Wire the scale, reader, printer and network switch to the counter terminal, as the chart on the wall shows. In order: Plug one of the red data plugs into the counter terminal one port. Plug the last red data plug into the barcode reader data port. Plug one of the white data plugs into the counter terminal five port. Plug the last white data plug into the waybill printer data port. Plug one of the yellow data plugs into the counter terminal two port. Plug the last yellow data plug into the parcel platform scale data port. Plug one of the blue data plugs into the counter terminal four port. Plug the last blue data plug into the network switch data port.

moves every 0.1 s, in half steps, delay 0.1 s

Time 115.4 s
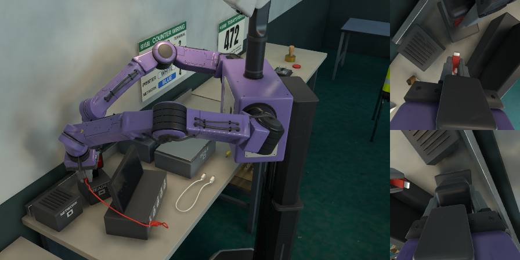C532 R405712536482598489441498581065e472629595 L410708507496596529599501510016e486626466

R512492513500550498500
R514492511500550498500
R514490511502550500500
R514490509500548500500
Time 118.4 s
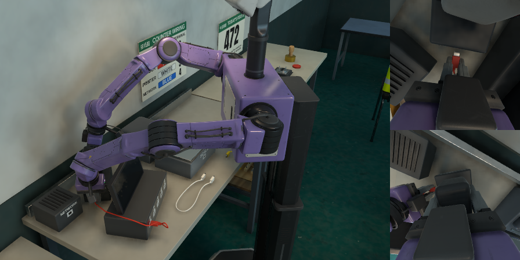C532 R407712539479598500490498599065e475622590 L412740514496596528599501511016e481644474

R508496465 L505500456
R510498455 L506498462
R509504451
R508510465 L503500488
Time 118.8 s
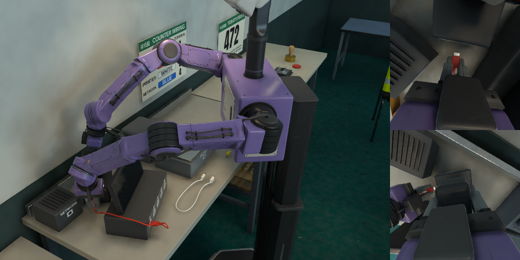C532 R408712535479598501490497599065e476623587 L412740508496596529599501511016e481643470

R506516481
L500500500
L500500502
hold
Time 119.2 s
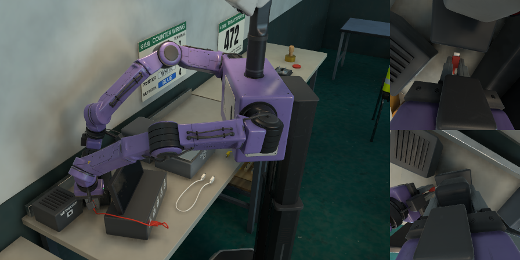C532 R408712533479598500490498599065e476625585 L412740507496596529599501511016e482643469

R506516491
hold
hold
hold
L499502496
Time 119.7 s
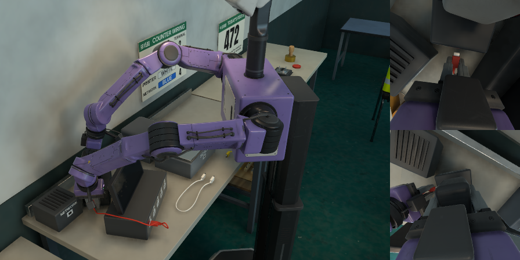C532 R408712533479598500490498599065e476625585 L412739508496596529599501511016e482643469

L497502493
hold
hold
hold
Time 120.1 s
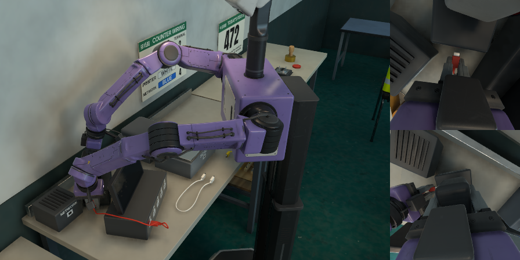C532 R408712533479598500490498599065e476625585 L412740507496596529599501511016e482644469

L498502498
L498502502
L497502505
L498502510
L496502511
L497502514
